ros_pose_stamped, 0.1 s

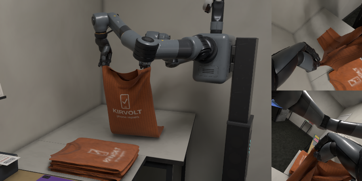R 313 281 425, -8 35 -93, -20 91 36, 0, tips 17 43 121, 24 56 125, 6 55 124, -13 50 121. L 533 332 425, -9 38 -92, -20 90 39, 0, tips 17 -43 121, 25 -58 124, 6 -56 123, -13 -53 121. Base. Camera -246 1481 550, 45 -87 -18, -89 -46 3
right_pose: {position: {x: 0.3127, y: 0.2813, z: 0.4250}, orientation: {x: 0.105, y: -0.977, z: -0.184, w: 0.022}}
right_gripper: {position: 0.0000}
right_thumb: {thumb_x: 0.0168, thumb_y: 0.0427, thumb_z: 0.1214}
right_index: {index_x: 0.0243, index_y: 0.0560, index_z: 0.1246}
right_middle: {middle_x: 0.0056, middle_y: 0.0549, middle_z: 0.1238}
right_ring: {ring_x: -0.0129, ring_y: 0.0505, ring_z: 0.1211}
left_pose: {position: {x: 0.5327, y: 0.3318, z: 0.4254}, orientation: {x: 0.105, y: -0.975, z: -0.195, w: 0.024}}
left_gripper: {position: 0.0000}
left_thumb: {thumb_x: 0.0173, thumb_y: -0.0430, thumb_z: 0.1210}
left_index: {index_x: 0.0245, index_y: -0.0581, index_z: 0.1241}
left_middle: {middle_x: 0.0056, middle_y: -0.0564, middle_z: 0.1234}
left_ring: {ring_x: -0.0131, ring_y: -0.0528, ring_z: 0.1210}
base: {forward: 0.0000, left: 0.0000, turn_left: 0.000}

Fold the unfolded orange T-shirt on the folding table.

right_pose: {position: {x: 0.3059, y: 0.2758, z: 0.3989}, orientation: {x: 0.105, y: -0.976, z: -0.192, w: 0.020}}
right_thumb: {thumb_x: 0.0192, thumb_y: 0.0559, thumb_z: 0.1161}
right_index: {index_x: 0.0233, index_y: 0.0444, index_z: 0.1198}
right_middle: {middle_x: 0.0056, middle_y: 0.0512, middle_z: 0.1220}
right_ring: {ring_x: -0.0131, ring_y: 0.0513, ring_z: 0.1212}
left_pose: {position: {x: 0.5243, y: 0.3295, z: 0.3993}, orientation: {x: 0.105, y: -0.973, z: -0.205, w: 0.026}}
left_thumb: {thumb_x: 0.0191, thumb_y: -0.0553, thumb_z: 0.1160}
left_index: {index_x: 0.0235, index_y: -0.0478, index_z: 0.1200}
left_middle: {middle_x: 0.0056, middle_y: -0.0531, middle_z: 0.1221}
left_ring: {ring_x: -0.0132, ring_y: -0.0527, ring_z: 0.1211}
base: {forward: 0.0000, left: 0.0000, turn_left: -0.001}
